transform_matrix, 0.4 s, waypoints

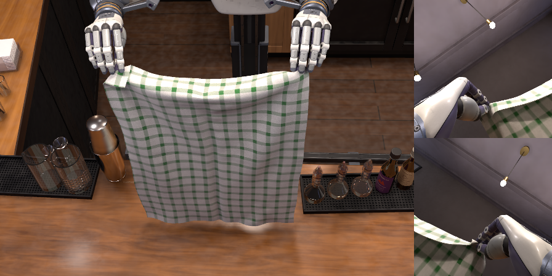R 869 -255 1691, 85 16 -50, 49 9 87, 0, tips 16 39 125, 23 50 126, 4 53 126, -13 47 122, -28 49 109. L 867 117 1693, 86 -15 -50, -49 8 -87, 0, tips 15 -41 124, 20 -49 125, 4 -51 126, -13 -46 121, -27 -49 109. Base. Camera 1639 40 2453, -61 -10 -79, -7 100 -7
right matrix: -0.184 0.491 0.852 0.869 0.983 0.092 0.159 -0.255 -0.001 0.866 -0.500 1.691; gripper: 0.000; thumb: 0.016 0.039 0.125; index: 0.023 0.050 0.126; middle: 0.004 0.053 0.126; ring: -0.013 0.047 0.122; little: -0.028 0.049 0.109
left matrix: -0.168 -0.490 0.855 0.867 -0.986 0.083 -0.145 0.117 0.000 -0.868 -0.497 1.693; gripper: 0.000; thumb: 0.015 -0.041 0.124; index: 0.020 -0.049 0.125; middle: 0.004 -0.051 0.126; ring: -0.013 -0.046 0.121; little: -0.027 -0.049 0.109
base: 0.000 0.000 0.000

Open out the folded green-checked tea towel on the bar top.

right matrix: -0.243 0.553 0.797 0.840 0.970 0.138 0.200 -0.258 0.000 0.821 -0.570 1.553; thumb: 0.017 0.064 0.115; index: 0.020 0.038 0.121; middle: 0.005 0.045 0.122; ring: -0.012 0.047 0.121; little: -0.028 0.050 0.109
left matrix: -0.231 -0.552 0.801 0.837 -0.973 0.134 -0.189 0.117 -0.003 -0.823 -0.568 1.553; thumb: 0.018 -0.064 0.115; index: 0.020 -0.036 0.119; middle: 0.005 -0.043 0.122; little: -0.028 -0.050 0.109
